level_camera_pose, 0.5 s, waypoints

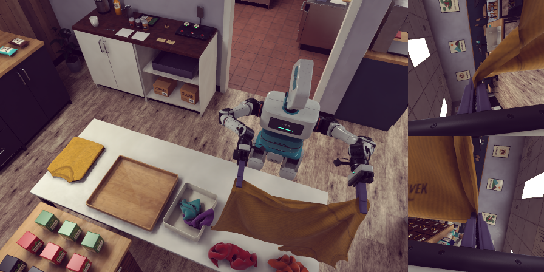R 143 1060 607, -20 17 -97, -3 -99 -17, 3. L 597 1010 466, -19 17 -97, 4 99 17, 3. Base. Camera 1721, 0 77 64, 100 1 0
R536765402480517403497401483003 L649752366481517403504599517003 B500500500

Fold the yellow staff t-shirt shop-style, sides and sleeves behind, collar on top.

R537779410480531407494405470000 L651766374481532407507595531000
